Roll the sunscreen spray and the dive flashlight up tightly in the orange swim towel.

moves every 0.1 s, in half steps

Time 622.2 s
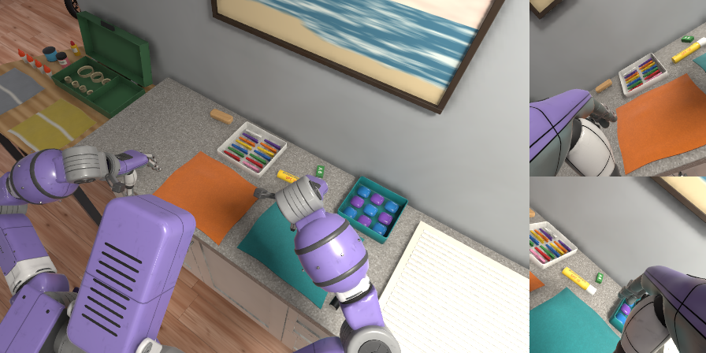C554 R523687364500600500544500590096t515488623i521606624m504606625r487607622e547674285 L418697388500600500457500410096t515512623i521394624m504394625r487393622e340683362

hold
R500502500 L500502500
Re501496497 Le497496497
R500502500e502490495 L500502500e493488494
Re503484492 Le491482493
Re505480490 L500502500e489478489
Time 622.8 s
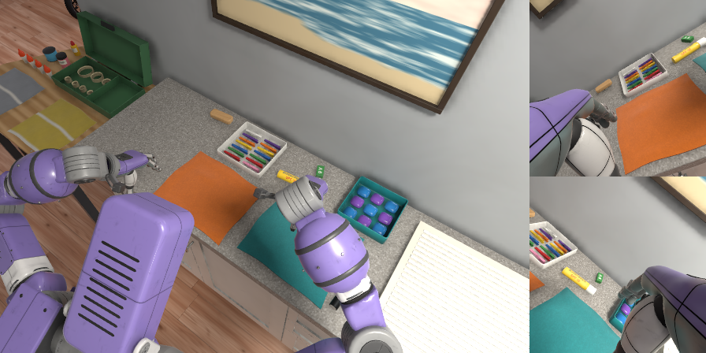C554 R523687364500600500544500590096t515488623i521606624m504606625r487607622e547672284 L418697388500600500457500410096t515512623i521394624m504394625r487393622e339681361

Re504478488 Le487474488
Re502476489 Le489472487
Re501476487 Le489472489
Re500478489 L500500500e490474491
R500498500e501480491 Le492476490
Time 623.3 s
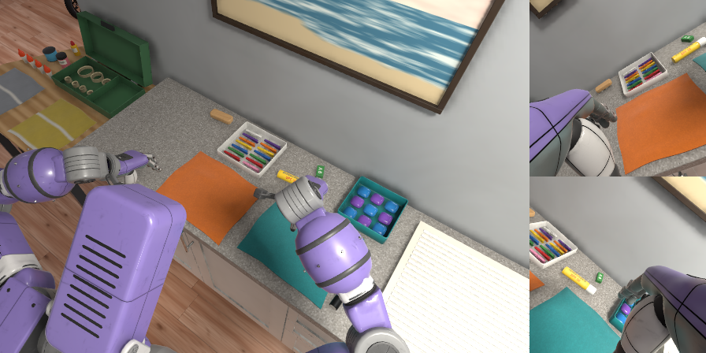C554 R523687364500600500544500590096t515488623i521606624m504606625r487607622e548666281 L418697388500600500457500410096t515512623i521394624m504394625r487393622e336675358

R500498500e500486494 L500500500
Re499492498 L500500500
hold
hold
hold
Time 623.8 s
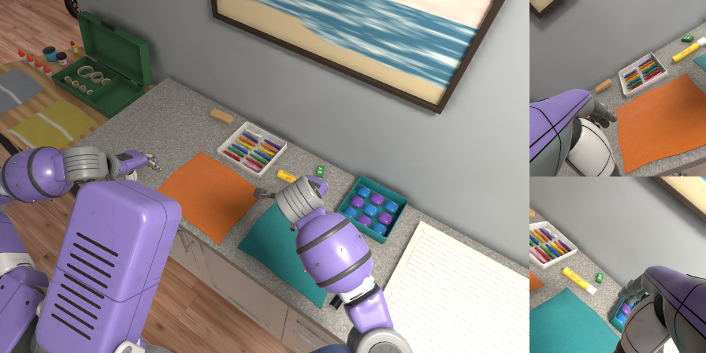C554 R523687364500600500544500590096t515488623i521606624m504606625r487607622e548665280 L418697388500600500457500410096t515512623i521394624m504394625r487393622e335672357

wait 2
B501498500
R500500500 B504492500
B508485500
B512477500
B514471500
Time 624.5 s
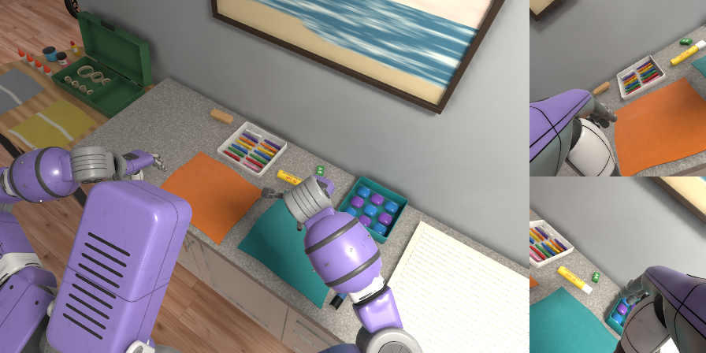C554 R529687365500600500544500590096t515488623i521606624m504606625r487607622e553665280 L424697388500600500457500410096t515512623i521394624m504394625r487393622e341672357

B516467500
B517466501
B518466501
B517468500
B514472500
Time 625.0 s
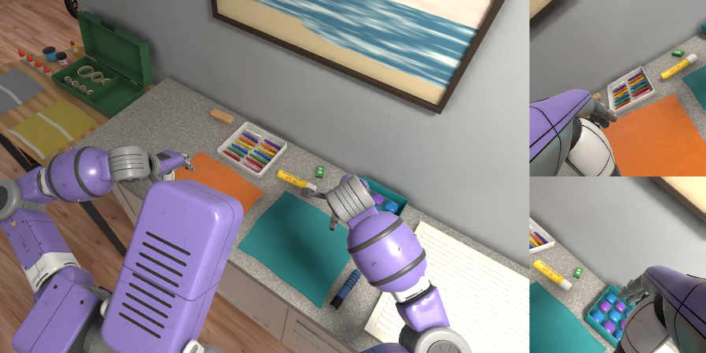C554 R548687365500600500544500590096t515488623i521606624m504606625r487607622e573665281 L443697389500600500457500410096t515512623i521394624m504394625r487393622e361672358

B511477500
B508484500
B504492500
hold
hold
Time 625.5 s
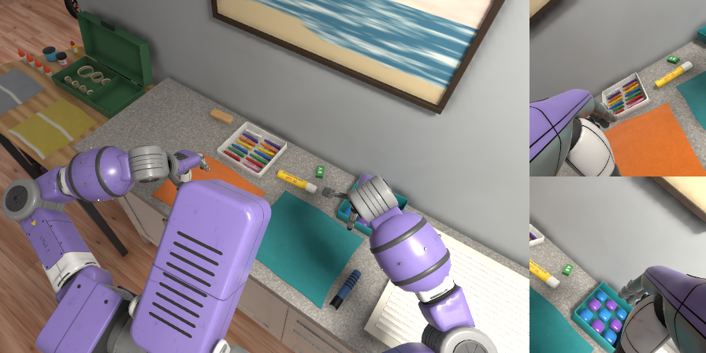C554 R557687365500600500544500590096t515488623i521606624m504606625r487607622e581665281 L452697389500600500457500410096t515512623i521394624m504394625r487393622e369672358

hold
hold
hold
hold
R496502500501500502500
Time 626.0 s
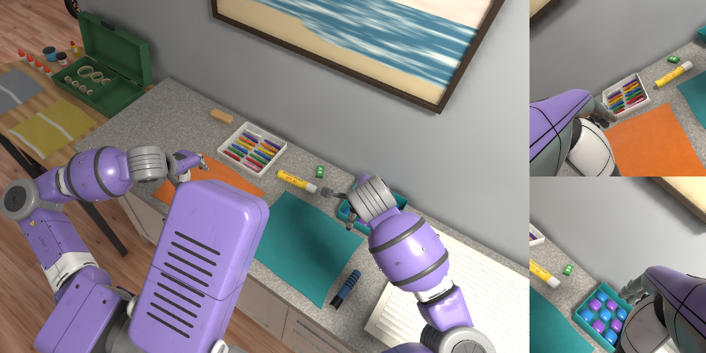C554 R556687365500600500544500590096t515488623i521606624m504606625r487607622e581665281 L451697389500600500457500410096t515512623i521394624m504394625r487393622e368672358

R489504500500498506500
R483510500499498513500
R474514499500498522500
R463518499498496529500
R454516497499496535500
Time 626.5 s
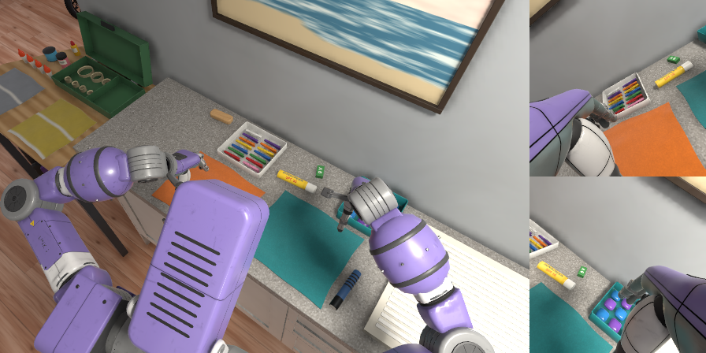C554 R550690365486599499541506591096t515488623i521606624m504606625r487607622e581667281 L451697389500600500457500410096t515512623i521394624m504394625r487393622e369672358

R445516496497496542500e504514494
R436512495498498550500
R431508493496498555500
R427500490494500562500
R427488488493504569500
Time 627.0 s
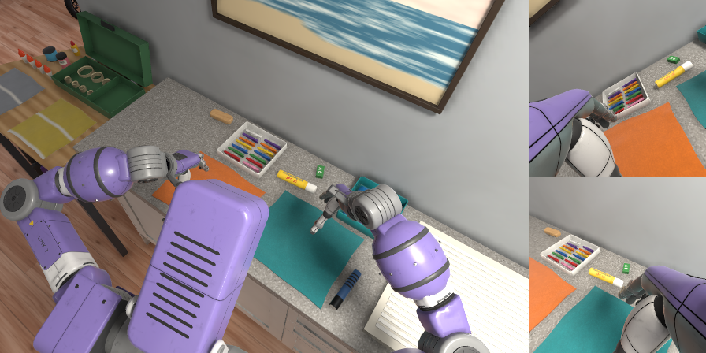C554 R532692363445583495532526591096t515488623i521606624m504606625r487607622e582673279 L451697389500600500457500410096t515512623i521394624m504394625r487393622e368672358

R426474486490506579500e507532484
R432460486485508583500e506528483
R442446488481512589500e507532478
R456430491479516594500e505534479
R473424497474518598500e505538474
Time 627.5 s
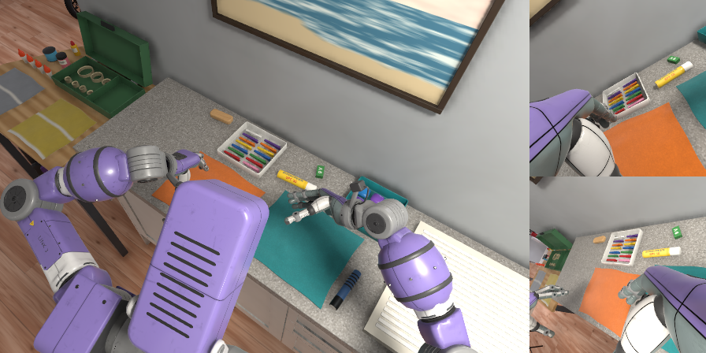C554 R514678360403524495510555583096t515488623i521606624m504606625r487607622e584681275 L451697389500600500457500410096t515512623i521394624m504394625r487393622e368672358

R494416502467520603500
R518414508463520602500
R540418515457520605500
R558426518451518607500e502528467
R573440521448516604500
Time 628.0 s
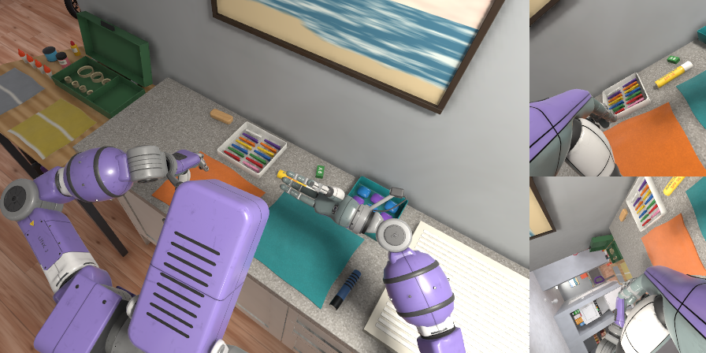C554 R520654363422440520463569562096t515488623i521606624m504606625r487607622e585689269 L451697389500600500457500410096t515512623i521394624m504394625r487393622e368672358

R584454523444512605500
R586470522441506607500
R585486521438500606500e500514468
R579502521435496604500e500508472
R572520519437494602500e500508472
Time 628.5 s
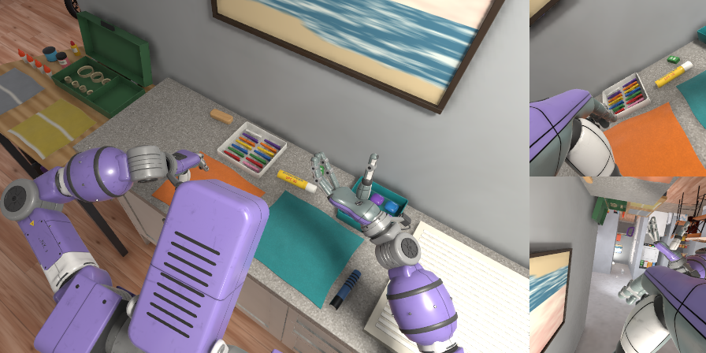C554 R544647371493424564413536533096t515488623i521606624m504606625r487607622e585694261 L451697389500600500457500410096t515512623i521394624m504394625r487393622e368672358

R564540520438494599500e499510475
R559558520434496596500
R557582521427500595500
R554610518422506586500
R548632507418512575500e498504484
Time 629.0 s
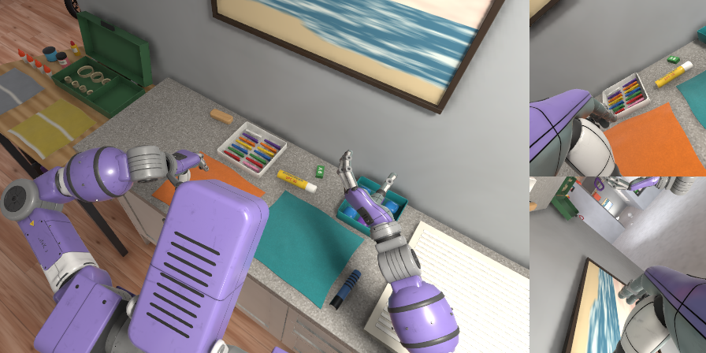C554 R561667377534490594408474530096t515488623i521606624m504606625r487607622e584695255 L451697389500600500457500410096t515512623i521394624m504394625r487393622e368672358

R536636493419512562500e498508488
R523636476421510550500e498506488
R513626463423508540500e499502492
R504616449427506533500e499502492
R494604440432502529500e500502494
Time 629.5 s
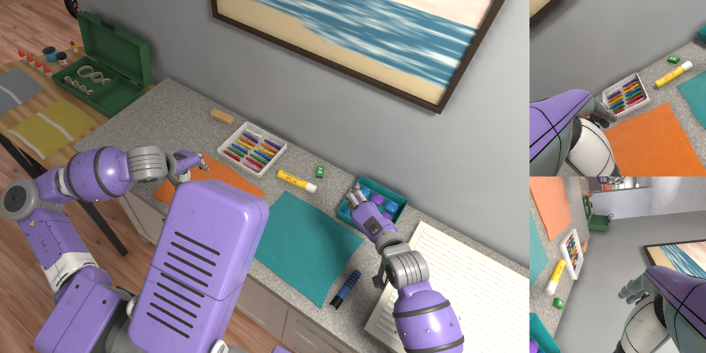C554 R566703370531563571426469559096t515488623i521606624m504606625r487607622e584696252 L451697389500600500457500410096t515512623i521394624m504394625r487393622e368672358

R488588432437500525500e500500494
R483576429440496523500e499502496
R481558430446494521500e499502496
R480546433452494519500e499502498
R481538434455492517500e500504500
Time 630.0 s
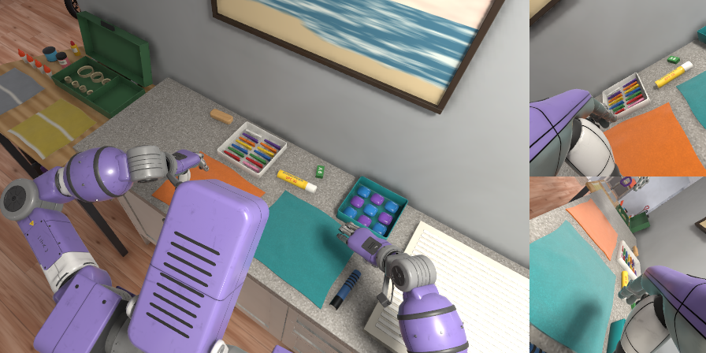C554 R562722350513594531428488568096t515488623i521606624m504606625r487607622e584696250 L451697389500600500457500410096t515512623i521394624m504394625r487393622e368672358

R483528440463492514500
R483520446468492512500
R486514454474494510500
R489510461478494509500
R492506473483494507500
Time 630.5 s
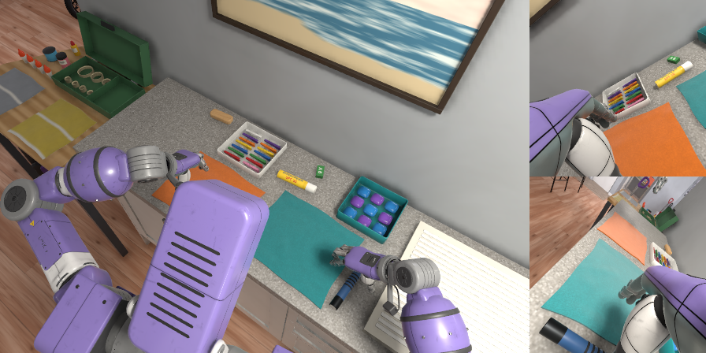C554 R558728336502600505424498565096t515488623i521606624m504606625r487607622e584696249 L451697389500600500457500410096t515512623i521394624m504394625r487393622e368672358

R495504482489496504500
R496502491
hold
hold
hold
